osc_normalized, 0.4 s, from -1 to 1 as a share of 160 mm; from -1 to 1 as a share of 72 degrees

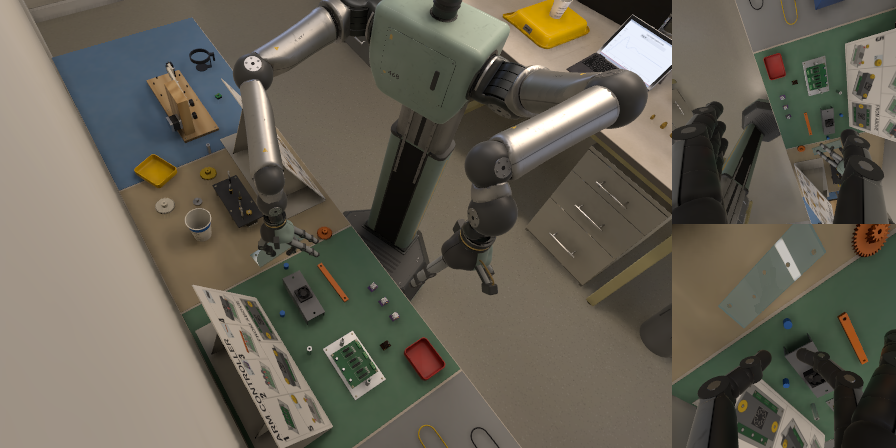R 593 -67 968, 1 11 -99, -66 75 8, 28, tips 0 -23 145, 23 103 129, 0 22 147, -23 103 129. L 560 366 1327, 0 0 -100, 77 -63 0, 126, tips 0 76 145, 23 -74 147, 0 -74 147, -23 -74 147. Base. Camera 1072 377 2160, -47 -27 -84, -60 79 8

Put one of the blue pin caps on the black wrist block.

[-0.010, 0.078, -0.286, -0.069, 0.003, 0.020, 0.56, 0.000, 0.000, 0.000, 0.000, 0.000, 0.000, 0.000, 0.000, 0.000, 0.000, 0.000, 0.000, -0.001, 0.000, 0.000, -0.002, 0.000, 0.000, -1.00, 0.000, 0.000, 0.000, 0.000, 0.000, 0.000, 0.000, 0.000, 0.000, 0.000, 0.000, 0.000, 0.000, 0.000, 0.000]
